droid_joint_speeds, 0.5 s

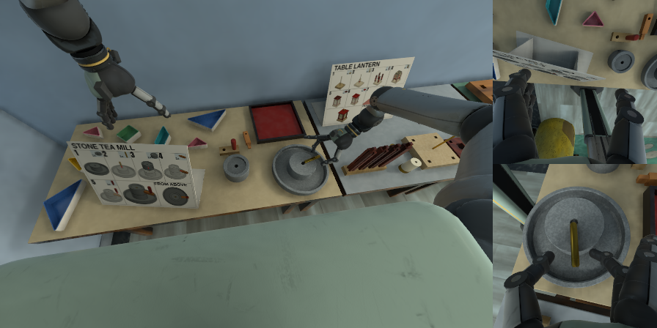R joints 74 60 -105 68 -65 43 82, 465 -382 898, -16 63 -76, 97 26 1, 55, tips 0 -42 145, 23 99 132, 0 30 147, -23 103 129. L joints 133 40 -124 109 -77 29 -117, 505 240 1191, 0 0 -100, 0 -100 0, 126, tips 0 76 145, 23 -74 147, 0 -74 147, -23 -74 147. Torso joints 840. Base. Camera 120 -11 1548, 47 -7 -88, -14 -99 0

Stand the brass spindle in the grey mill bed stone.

[-0.04, -0.03, -0.01, -0.06, 0.03, 0.01, -0.02, 0.75, 0.000, 0.016, -0.002, 0.000, 0.000, 0.000, 0.000, -0.015, -0.004, 0.000, -0.002, 0.002, 0.00, 0.00, 0.00, 0.00, 0.00, 0.00, 0.00, 0.00, 0.000, 0.000, 0.000, 0.000, 0.000, 0.000, 0.000, 0.000, 0.000, 0.000, 0.000, 0.000, 0.000, 0.000, 0.000, 0.000]
